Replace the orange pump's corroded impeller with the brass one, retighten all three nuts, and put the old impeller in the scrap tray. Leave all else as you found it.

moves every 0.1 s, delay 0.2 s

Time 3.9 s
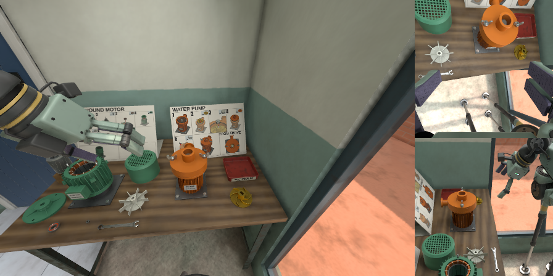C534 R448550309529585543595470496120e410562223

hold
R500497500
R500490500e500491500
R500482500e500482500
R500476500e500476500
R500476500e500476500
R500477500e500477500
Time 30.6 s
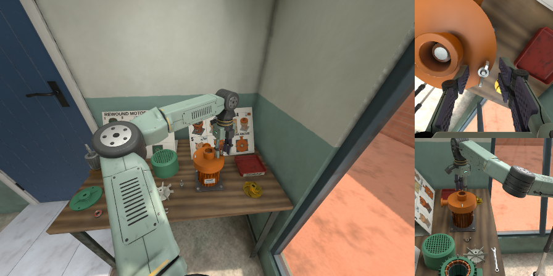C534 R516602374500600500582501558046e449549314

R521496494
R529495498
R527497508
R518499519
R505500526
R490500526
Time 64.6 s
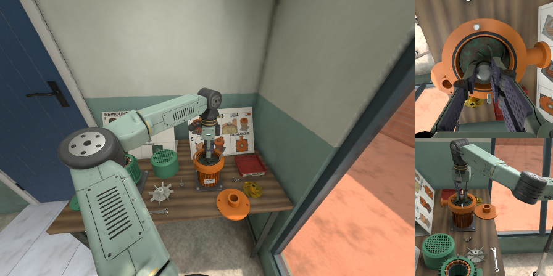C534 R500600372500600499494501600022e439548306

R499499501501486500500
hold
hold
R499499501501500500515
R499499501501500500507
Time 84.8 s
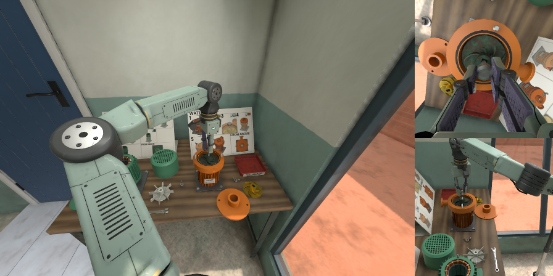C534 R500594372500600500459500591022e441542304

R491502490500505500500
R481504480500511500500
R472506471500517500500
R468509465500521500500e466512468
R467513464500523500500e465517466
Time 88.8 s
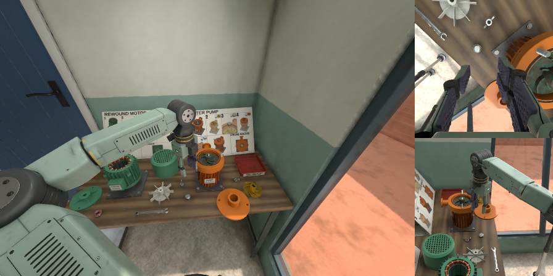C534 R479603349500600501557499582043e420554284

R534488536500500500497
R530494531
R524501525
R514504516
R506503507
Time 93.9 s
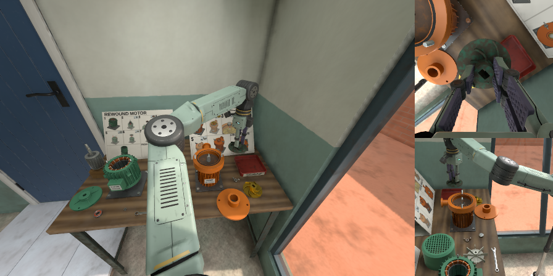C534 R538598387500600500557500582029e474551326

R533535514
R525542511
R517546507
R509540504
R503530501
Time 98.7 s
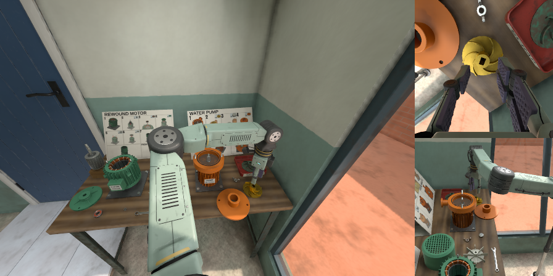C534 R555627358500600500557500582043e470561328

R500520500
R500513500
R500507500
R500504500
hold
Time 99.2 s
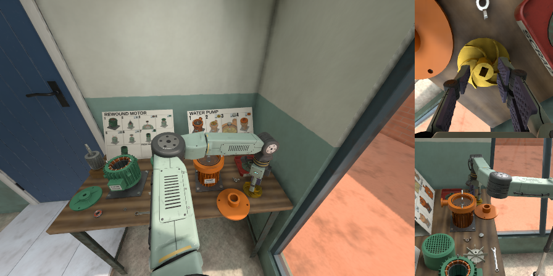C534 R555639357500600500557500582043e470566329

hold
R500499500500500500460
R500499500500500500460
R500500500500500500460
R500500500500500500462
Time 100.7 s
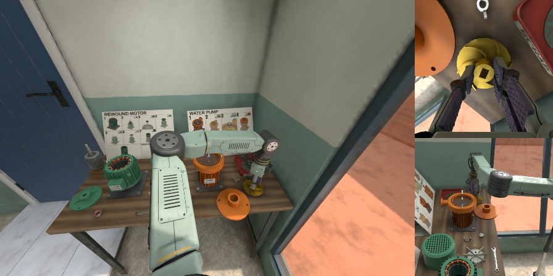C534 R555634357500600500557500582029e469564329

hold
R500499500
hold
R500496499500502500500
R500484500500510500500
R500469500500521500500
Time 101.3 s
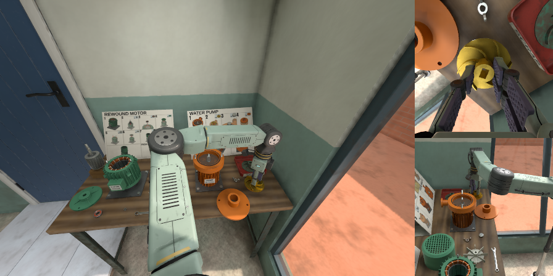C534 R555629357500600500557500582029e469561328

R498454501500531500500
R493448502500536500500e497487495
R483449505500538500500e490489493
R473453507500540500500e484493492
R462462511500540501500e477496490
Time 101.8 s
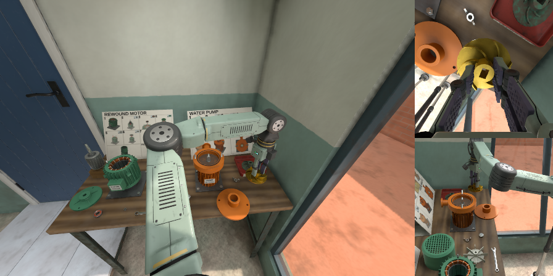C534 R554612357500600500585500552029e469556326

R454472513500540501500
R449480515500540501500
R448484514500539500500e469499483
R448485514500539500500e471494481
R448486515500540501500e474497482
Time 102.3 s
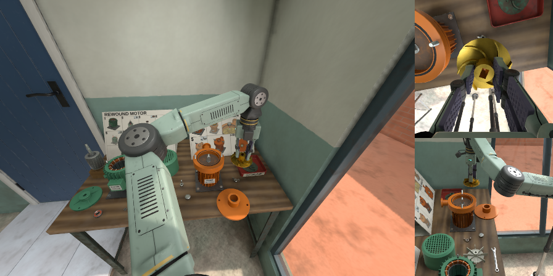C534 R533594363500600501598500482029e456555321

R447490515500540501500e476496481
R450497514500538501500e478497482
R462508510500531501500
R480518506500522500500e487508493
R493516503500512500500e494503496
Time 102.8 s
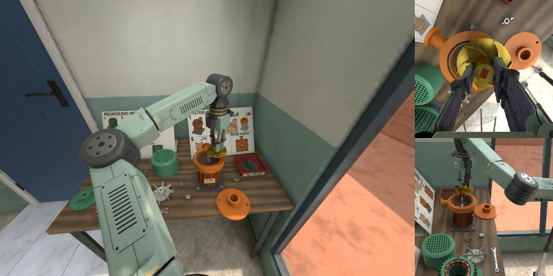C534 R506588371500600501562500422029e442553311

hold
R500498499
hold
hold
R500501499500501500500
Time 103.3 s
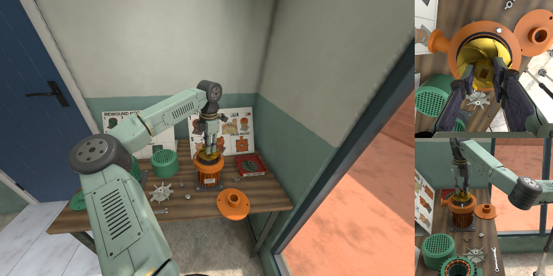C534 R500594372500600501545501411029e439555309

R500502499
R500506499
R500509500
R500509500
R500507500
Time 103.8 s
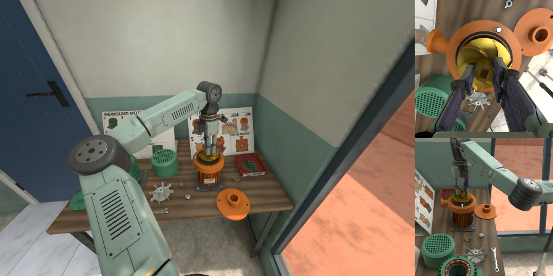C534 R500595372500600501544500410029e438555309

hold
R500500500
R500499500
hold
R500500500
R500507499
R500514499
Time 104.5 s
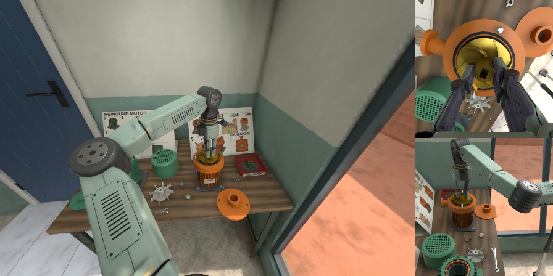C534 R500599372500600501544500410029e438557309

R500515500
R500510500
R500504500
hold
R500502500
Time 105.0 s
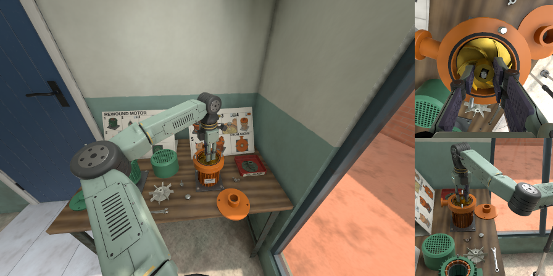C534 R500605372500600501544500410029e437560309

hold
R500503500500500500515
R500503500499500500514
hold
R500500500500500500500
R500497500
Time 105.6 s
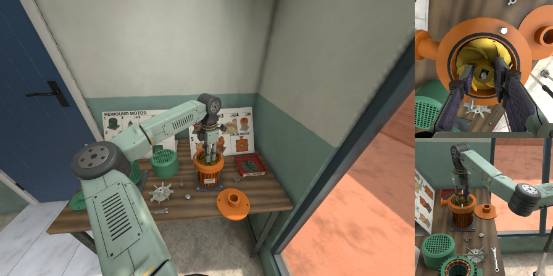C534 R500605372500600500544500410035e437560309

R500485500
R498473498500498500495
R491470489500486500500
R481477479500472500500
R471491469500462500500
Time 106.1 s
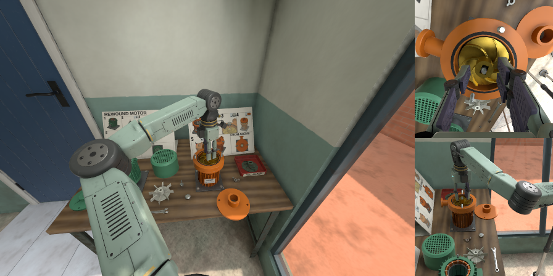C534 R500600372500600500545500411040e437557309

R465505463500458500500
R465517462499458500500
R468525464499458500500
R474535471499458500500
R479544477499457500500
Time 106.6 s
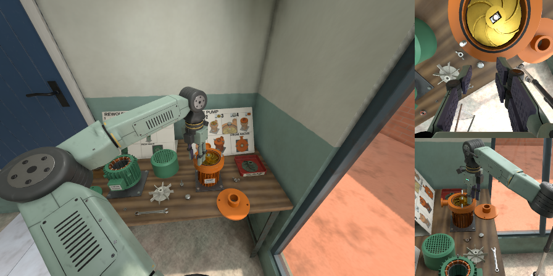C534 R485597356500600501590500457038e424552291

R487550486499458500500e488512484
R494551493500460500500
R499544498500466500500
R500533499500474500500
R500519500500485500500
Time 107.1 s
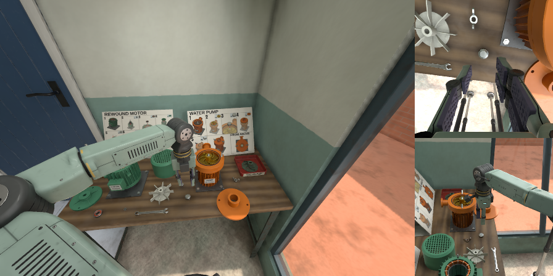C534 R476620345500600500595500531038e416556278

R500506500
hold
hold
R500512500
R500524500500500499500
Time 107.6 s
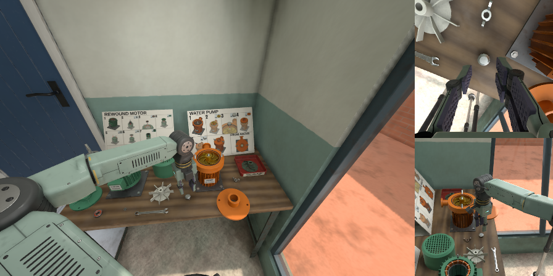C534 R476630345500600500584501554038e416558279

R500529500
R500525500
R500519500
R500513500
R500507500
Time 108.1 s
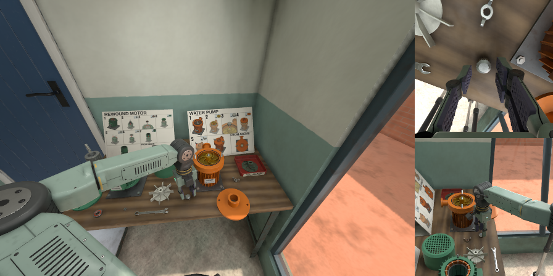C534 R476639345500600500584500554038e415563280

R500503501
R499501501
hold
hold
R500500500500500500462
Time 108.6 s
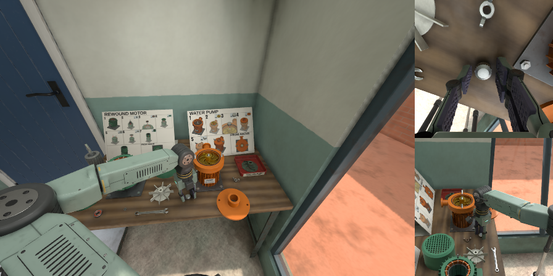C534 R476644345500600500584500554038e415565281

hold
hold
hold
hold
hold
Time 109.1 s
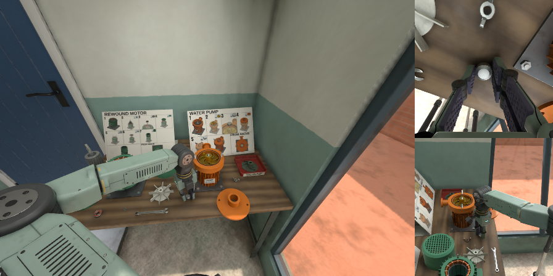C534 R476644345500600500584500554023e415565281

hold
hold
R500498500
R500488500
R500478500
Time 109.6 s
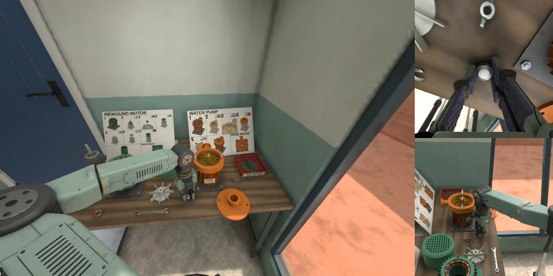C534 R476644345500600500584500554022e415565281

R500473500
R500476500
R500485500
hold
hold
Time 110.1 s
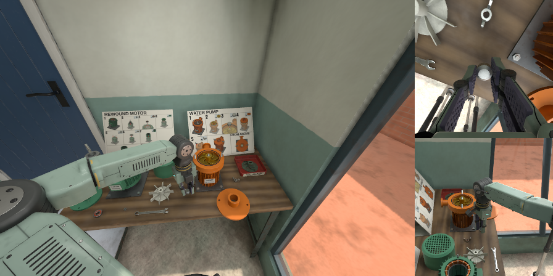C534 R476633345500600500584500554022e415559279

hold
R500487500500492500500
R500473500500483501500
R501460501500475501500e505480496
R504454503500470500500e503490500
R508452508500468500500e507490507
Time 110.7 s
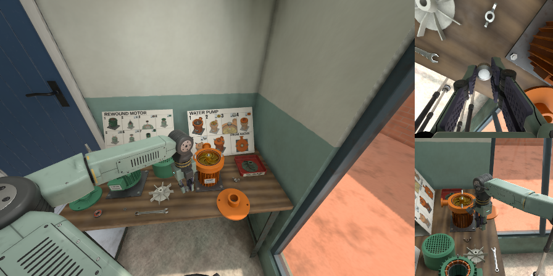C534 R476627345500600500577500563022e416555278

R513453514500467500500e511492517
R519458521500467500500e518487525
R524465527500468500500e522489531
R529473531500468500500e526492536
R531479534500468500500e531490537
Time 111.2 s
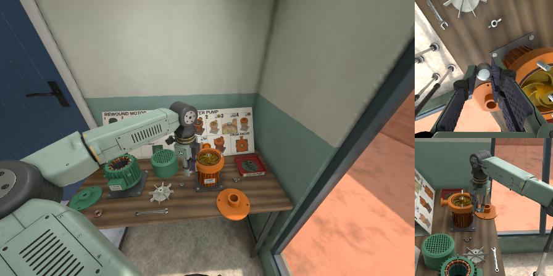C534 R481603351500600500531500595022e421549283

R532487535500468500500
R532493534501469500500
R523506524501476500500
R512516513501484500500
R503514505501492500500
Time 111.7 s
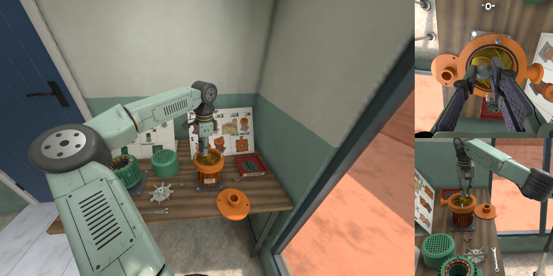C534 R497593368500600499473501596022e438543302

R501506501
R500501500
R500500500500500500500
hold
R499501500
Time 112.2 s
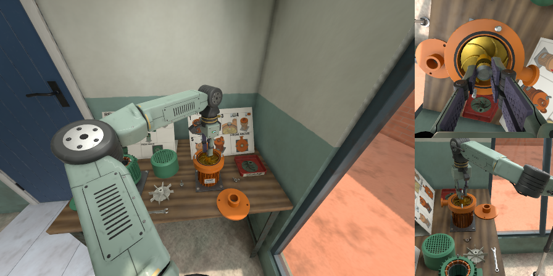C534 R500598372500600500459500591022e440543305

R499503500
R499505500
R500507500
R500505500
hold
hold
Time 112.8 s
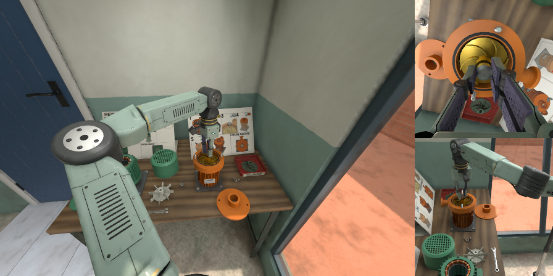C534 R500600372500600500459500591022e440544305

R500502500500514500500
R500502500500530500500
R500502500500544500500
R500503500500554500500
R500503500500560500500e496519506
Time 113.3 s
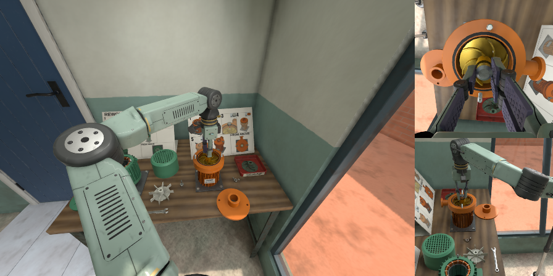C534 R500600372500600500478500598022e440546305

R500503500500561500500
R500503500499561500500
R500503500499560500500
R500503500500561500500
R500503500500561500500
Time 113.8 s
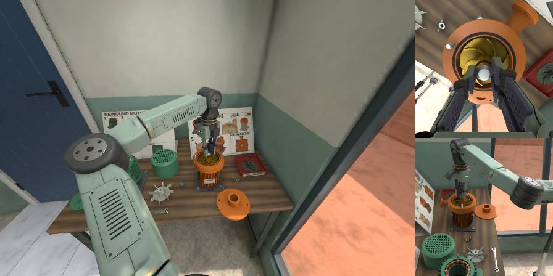C534 R500600372500600500581500559022e438554308

R500503499499562500500e500502501
R500503499499560500500
R500503499499561500500
R500503499499561500500e500500500
R500503499499562500500
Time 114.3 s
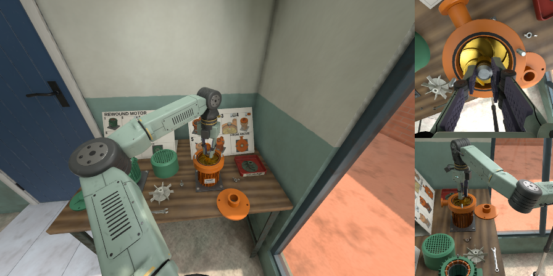C534 R500600372500600501590500456022e437557309

R500503499500562500500
R500503499500562500500e500498499
R500503499499562501500
R500503499500560501500
R499503499500560500500e500498500
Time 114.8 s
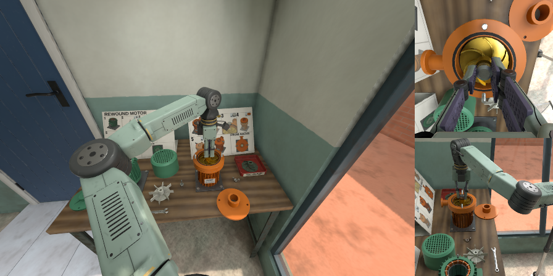C534 R500600372501600501500501400022e437558309

R499503499499561500500
R499503499500562501500
R499503500500561501500e500498499
R499502500499561501500e501493498
R499502500499561501500
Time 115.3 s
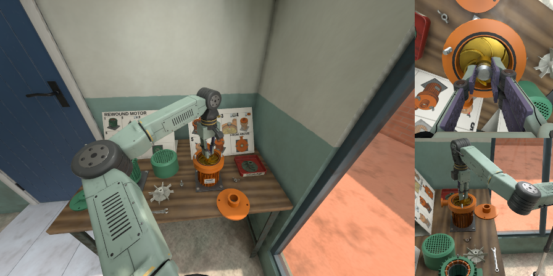C534 R500600372500600501411501454022e437559309

R499500500500559501500
R499498500500551500500
R500496500500538500500
R500496500500522501500
R500496500500508500500
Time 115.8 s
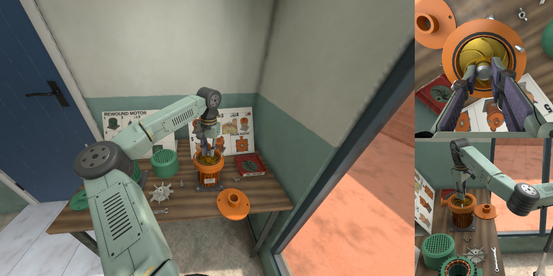C534 R500600372501600500414501550022e437560310

hold
hold
R499496500501500500515
R500496500501500500507
hold
hold
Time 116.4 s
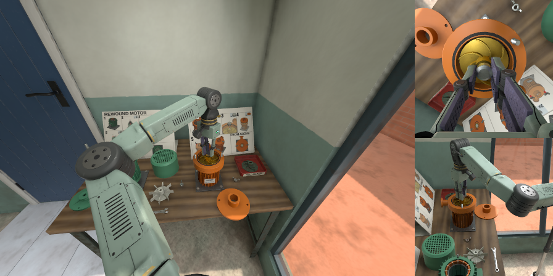C534 R500600372500600500421500561024e438561310

R500502500499498500503
R500501500500486500500
R500502500500470500500
R500502500500455500500
R500502500500444500500
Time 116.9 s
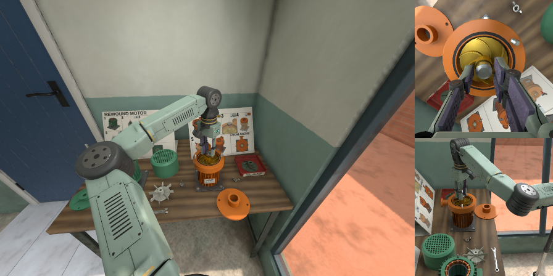C534 R500599372500600500416500555032e438561310

R500502500500439500500
R501501500500438500500
R500501500500439500500
R500500500500439500500
R499500500500439500500
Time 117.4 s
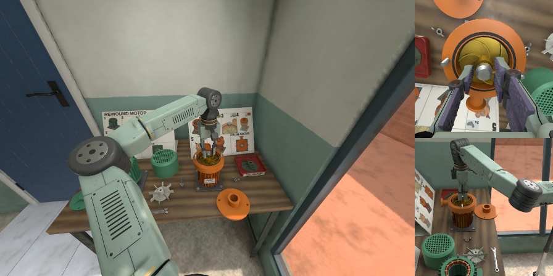C534 R500600372500600500408500461032e438555309

R500500500500439500500e503482494
R500500500500438500500e501492497
R500499500500437500500e500497498
R500500501501439500500e499500499
R499500500501438500500e499501500
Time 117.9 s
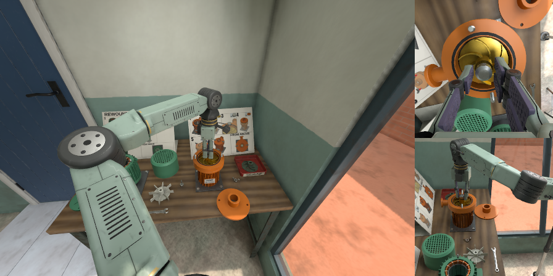C534 R500600372500600500495500400032e439549306

R500500500500440500500
R500500500500438500500e500502501
R501500500500439500500
R500501500500438500500e499504501
R499500500500438500500e500500500
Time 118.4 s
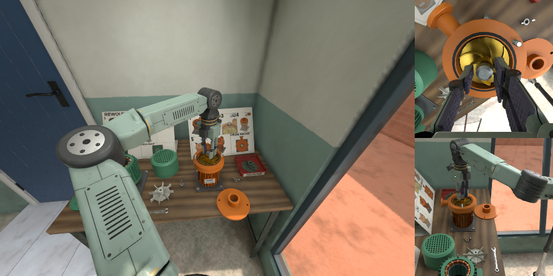C534 R500600372500600500587500451032e439548306

R500500500500438500500e500498499
R500499500500439500500e500499500
R501500500500440500500
R500500500500438500500e500502501
R500500500500438500500
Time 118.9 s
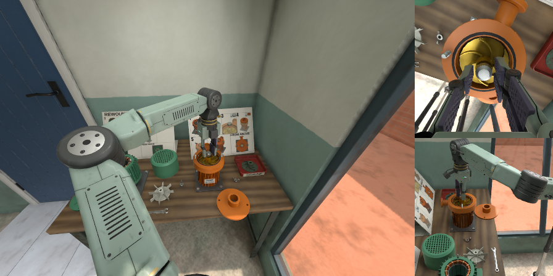C534 R500600372500600500582500557032e439548306

R500500500500439500500e499504501
R500500500500440500500e500502501
R500500500500449500500
R499500500500460500500
R500499499500477500500
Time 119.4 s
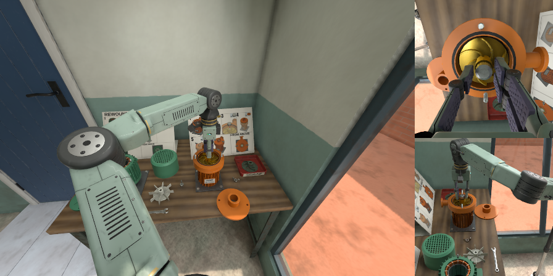C534 R500600372500600500485500599032e439548306

R500500500
hold
hold
R500500500500500500495
hold
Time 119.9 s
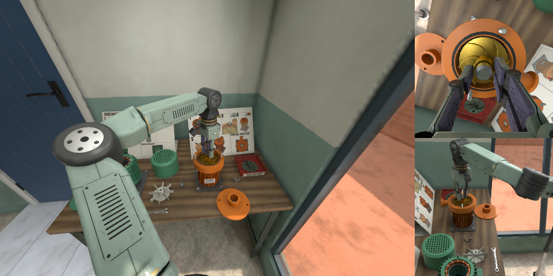C534 R500600372500600500450500586032e440545305

hold
hold
R500500500500503500473
R500500500500515500500
R500500500500529500500
